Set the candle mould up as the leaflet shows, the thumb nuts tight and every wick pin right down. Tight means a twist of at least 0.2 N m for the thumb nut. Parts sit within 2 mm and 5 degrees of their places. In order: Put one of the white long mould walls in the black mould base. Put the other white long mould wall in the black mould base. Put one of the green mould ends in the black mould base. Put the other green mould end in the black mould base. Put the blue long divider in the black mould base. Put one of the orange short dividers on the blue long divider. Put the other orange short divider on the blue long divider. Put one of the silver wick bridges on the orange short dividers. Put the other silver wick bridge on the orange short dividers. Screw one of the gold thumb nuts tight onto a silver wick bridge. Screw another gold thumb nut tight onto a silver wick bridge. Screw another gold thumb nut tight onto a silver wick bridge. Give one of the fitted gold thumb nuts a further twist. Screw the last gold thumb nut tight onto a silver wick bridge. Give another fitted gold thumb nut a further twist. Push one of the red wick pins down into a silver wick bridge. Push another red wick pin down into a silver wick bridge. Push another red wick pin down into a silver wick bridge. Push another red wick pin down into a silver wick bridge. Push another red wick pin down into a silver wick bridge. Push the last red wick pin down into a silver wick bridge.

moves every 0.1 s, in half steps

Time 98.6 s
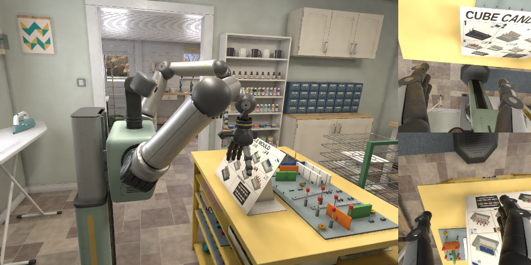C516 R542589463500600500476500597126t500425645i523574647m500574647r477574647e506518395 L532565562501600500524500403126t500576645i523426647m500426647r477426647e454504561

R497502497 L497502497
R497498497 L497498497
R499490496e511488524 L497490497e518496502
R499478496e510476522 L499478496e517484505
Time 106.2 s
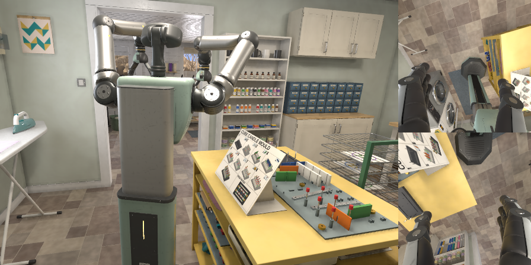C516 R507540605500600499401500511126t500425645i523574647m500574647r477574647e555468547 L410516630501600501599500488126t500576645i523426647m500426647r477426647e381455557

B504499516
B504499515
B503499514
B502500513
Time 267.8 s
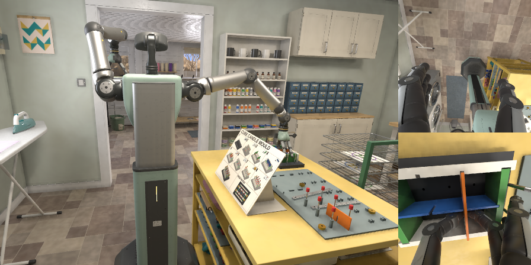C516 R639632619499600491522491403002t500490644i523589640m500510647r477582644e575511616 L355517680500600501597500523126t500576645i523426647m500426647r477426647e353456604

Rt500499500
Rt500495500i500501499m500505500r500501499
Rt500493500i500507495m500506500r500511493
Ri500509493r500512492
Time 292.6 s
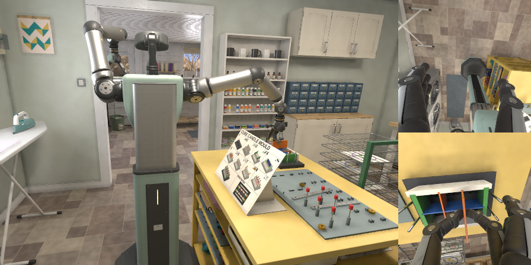C516 R635616631504599510477491597000t500491644i523578645m500507646r477587642e577508583 L357517671500600501597500523126t500576645i523426647m500426647r477426647e355456595

R500500500
R501502497499500503500
R501502497499500504500
hold
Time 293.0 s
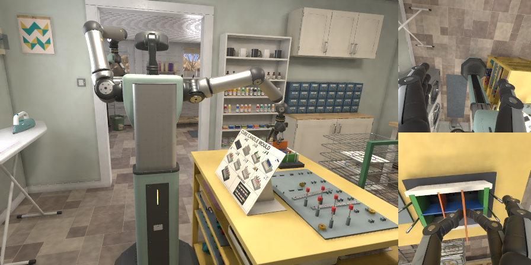C516 R635617631502600509478491597000t500491644i523578645m500507646r477587642e578509585 L357517671500600501597500523126t500576645i523426647m500426647r477426647e355456595

hold
R499498496
hold
R499500498
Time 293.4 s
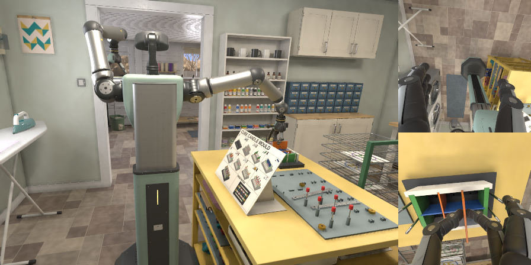C516 R635617631501600509478491597000t500491644i523578645m500507646r477587642e578509585 L357517671500600501597500523126t500576645i523426647m500426647r477426647e355456595

R499508498
R497518499
R497520499502500499500
R497516499
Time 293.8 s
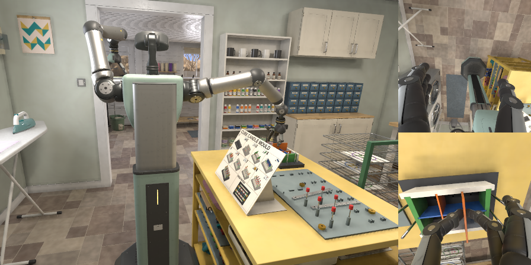C516 R635621631502600510478491597000t500491644i523578645m500507646r477587642e579511585 L357517671500600501597500523126t500576645i523426647m500426647r477426647e355456595

R497510497
R499506496
R499502498
R497500499
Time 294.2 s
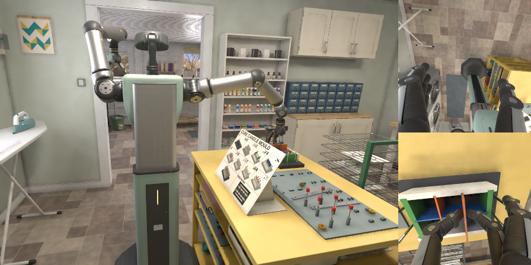C516 R635623631502599510478491597000t500491644i523578645m500507646r477587642e579512585 L357517671500600501597500523126t500576645i523426647m500426647r477426647e355456595

R497500497
R499500496
R499500496
R499500498
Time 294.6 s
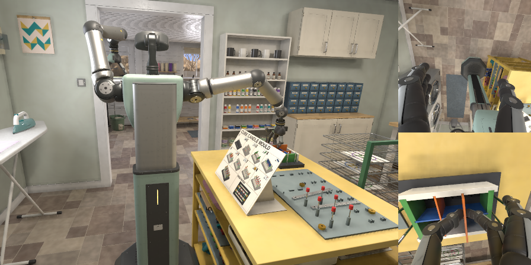C516 R635623631502599510478491597000t500491644i523578645m500507646r477587642e579513585 L357517671500600501597500523126t500576645i523426647m500426647r477426647e355456595

R499500498
hold
hold
hold
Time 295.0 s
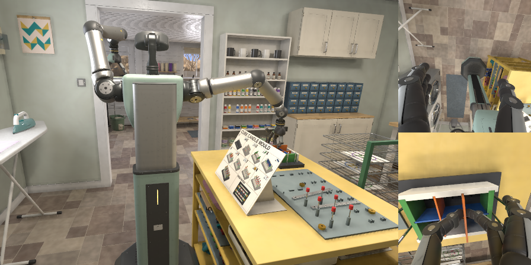C516 R635624631502599510478491597000t500491644i523578645m500507646r477587642e579513586 L357517671500600501597500523126t500576645i523426647m500426647r477426647e355456595

R497510497502498499500
R497522497504498499500
R497522499504500499500
R499516498
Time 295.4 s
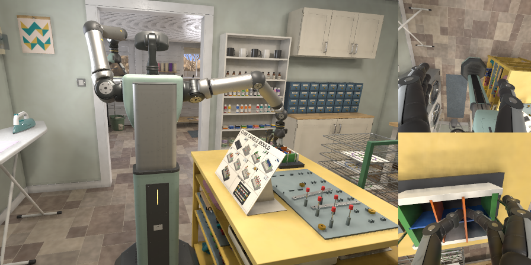C516 R635628631502599512477489597000t500491644i523578645m500507646r477587642e579515585 L357517671500600501597500523126t500576645i523426647m500426647r477426647e355456595

R499512498
R497508499
hold
R499500498
